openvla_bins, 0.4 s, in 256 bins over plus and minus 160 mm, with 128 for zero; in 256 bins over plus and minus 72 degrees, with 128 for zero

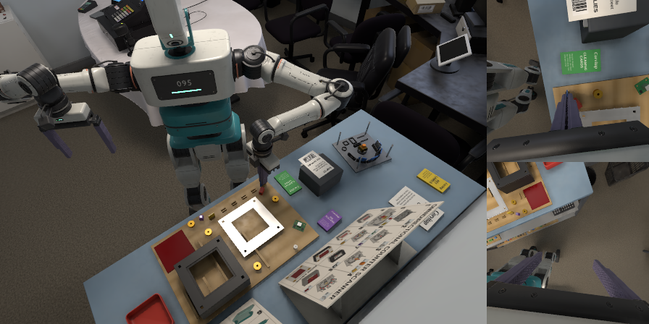R -475 -35 874, 7 63 78, -99 11 0, 128. L 76 67 1072, 7 63 78, 58 61 -54, 2. Base. Camera 930, -7 -62 -78

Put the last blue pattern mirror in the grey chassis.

128 128 128 128 128 128 255 134 102 100 132 139 144 0 128 128 128
